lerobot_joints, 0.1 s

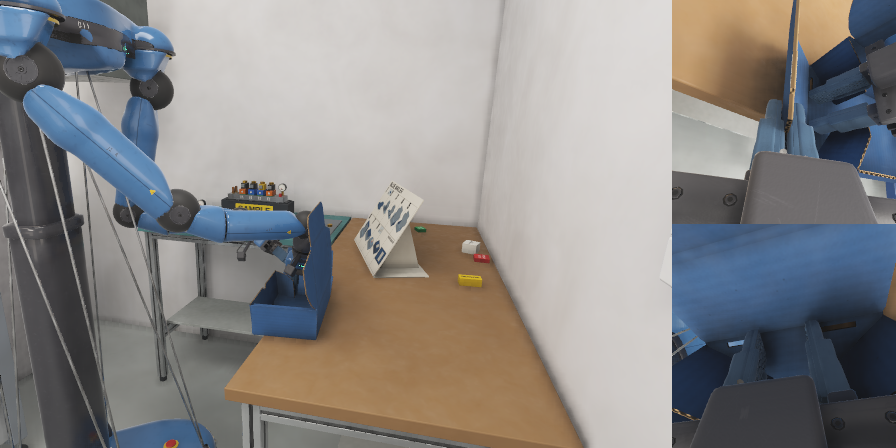R joints -32 35 51 15 -82 -55, 530 134 20, -7 25 -96, 99 -7 -9, 36. L joints 20 -19 110 47 -50 -29, 477 227 72, 81 -30 -51, -7 -90 43, 6. Torso joints 758. Base. Camera 706 -944 507, -8 96 -25, 100 9 3
{"right_j1.pos": -32.1, "right_j2.pos": 34.9, "right_j3.pos": 50.6, "right_j4.pos": 15.0, "right_j5.pos": -81.5, "right_j6.pos": -55.1, "right_grip.pos": 38, "left_j1.pos": 19.8, "left_j2.pos": -19.5, "left_j3.pos": 110.2, "left_j4.pos": 47.1, "left_j5.pos": -49.5, "left_j6.pos": -28.7, "left_grip.pos": 7, "t1.pos": 758.5, "forward.pos": 0.0, "left.pos": 0.0, "turn_left.pos": 0.0}

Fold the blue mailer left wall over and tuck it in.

{"right_j1.pos": -31.7, "right_j2.pos": 37.2, "right_j3.pos": 45.2, "right_j4.pos": 15.8, "right_j5.pos": -80.7, "right_j6.pos": -55.8, "right_grip.pos": 38, "left_j1.pos": 15.3, "left_j2.pos": -20.5, "left_j3.pos": 112.0, "left_j4.pos": 38.2, "left_j5.pos": -45.1, "left_j6.pos": -26.1, "left_grip.pos": 0, "t1.pos": 758.0, "forward.pos": 0.1, "left.pos": 0.0, "turn_left.pos": 0.0}
